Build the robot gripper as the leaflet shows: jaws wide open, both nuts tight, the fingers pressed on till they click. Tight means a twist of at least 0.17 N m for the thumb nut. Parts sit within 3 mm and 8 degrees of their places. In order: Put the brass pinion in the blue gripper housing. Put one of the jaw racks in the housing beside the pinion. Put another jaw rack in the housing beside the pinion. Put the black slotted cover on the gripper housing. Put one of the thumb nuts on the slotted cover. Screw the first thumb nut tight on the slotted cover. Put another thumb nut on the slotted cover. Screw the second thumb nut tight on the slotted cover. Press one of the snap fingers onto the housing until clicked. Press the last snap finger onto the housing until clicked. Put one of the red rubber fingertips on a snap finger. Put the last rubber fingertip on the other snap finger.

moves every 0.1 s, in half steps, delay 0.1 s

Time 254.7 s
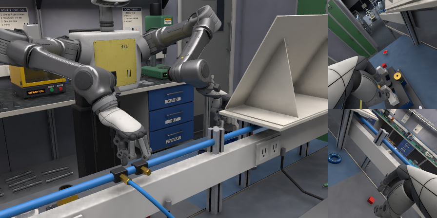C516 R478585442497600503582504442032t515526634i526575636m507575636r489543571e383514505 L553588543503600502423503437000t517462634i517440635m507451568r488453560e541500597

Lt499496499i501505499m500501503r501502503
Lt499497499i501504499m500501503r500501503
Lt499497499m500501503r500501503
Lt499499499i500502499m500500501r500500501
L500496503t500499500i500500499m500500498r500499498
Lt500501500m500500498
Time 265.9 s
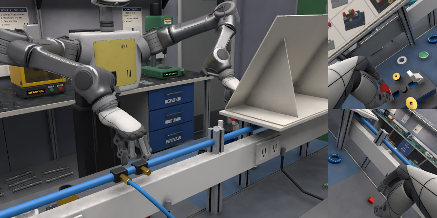C516 R478585442497600502582503442032t515526634i526575636m507575636r489543571e383514505 L570588545496600501439497579007t516466634i517435635m507451568r489453560e572495646

Lt503465485
Lt503465485
Lt503465485
Lt503465485
Rt499496501i499505502m499496497 Lt503465485
Rt498485502i497518503m498482485 Lt503465485
Rt496473501i495527501m499475467 Lt503465485
Rt495469498i495530497m500479457 Lt503465485
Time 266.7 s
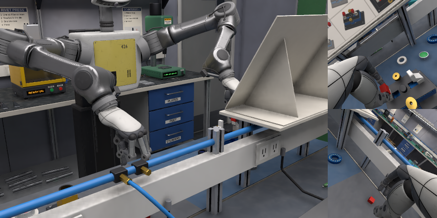C516 R478585442497600502582503442037t514522635i525581638m506569631r489543571e383514505 L570588545496600501439497579007t516466634i517435635m507451568r489453560e572495646

Rt497477497i494521496m501490462 Lt503465485
Ri495511497m501497482 Lt503465485
Rm501498492 Lt503465485
Rm501500496 Lt503465485
R501500501t500503501i499498501m500500496 Lt502473490i505527489
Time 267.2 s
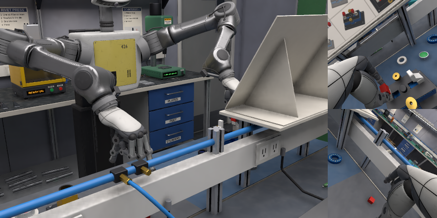C516 R478585442497600502582503442073t509491633i517612634m507547584r489543571e383514505 L570588545496600501439497579007t516466634i517435635m507451568r489453560e572495646

R506514495t501507500i500495501 Lt500490497i501510497
R512532486t502510501i500492501 L500498503t500501500i500499500
R519550477t502511500i500491501
R524560473t502510500i500490500 Lt500501500
R524562473t502510500i500490500 Li500500499
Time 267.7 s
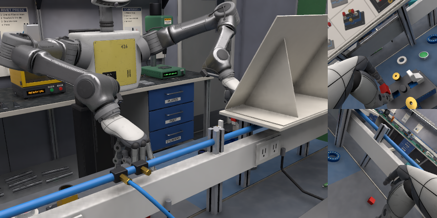C516 R480591439497600503582504443059t510500634i516604636m507547580r489543571e388519504 L570588545496600501439497579010t515468634i517432636m507451568r489453560e572495646

R521554475t502510500i500490500 L501496504t500502500i500498500
R516542482t502511500i500490500 L500482503t499506500i499493500m500501503r500502503
R510530488t502510500i500489500 L501464507t499506500i500492500m500502505r500503507
R506514495t502510500i500489500 L505450526500504500500t500503500i500495500m499501508r500503507e495466527
Rt501508500i500489500 L510446550501508499500m499500505r500502507
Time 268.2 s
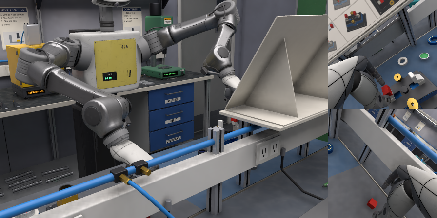C516 R486604433497600503582504443035t513516634i516588636m507547580r489543571e399529504 L571585546496600501439497579018t515473634i516427635m507452571r489455563e572493647

Rt501507500i500495500 L519452577501512499500m499500507r500501505
Rt500499500i500495500 L527464595500514500500m500500502
Rt500501500 L529472603500514500500m500500502
R501498504i500496499 L529478603501516501500m500500502
Rt501510499i501490498m500500498r500500498 L528480602501516501500
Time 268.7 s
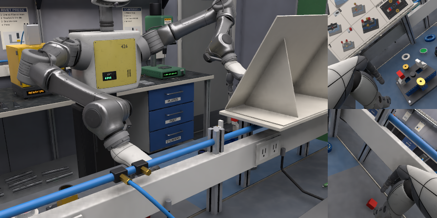C516 R486605432497600503582504442023t514523634i517577636m507547580r489543571e400530504 L575574564497600501447498585019t515474634i517424635m507453578r489457571e573487671

Rt500502500i499499500m500501500r500500501 L529480603503516500500
Rt500504500i500497500m500501500r500500501 L528480605501516499500
Rt499497501i499504501m500500501 L528482605500516500500
Rt500498500 L528486605500516500500e472538612
L529486600503516500500e467538603
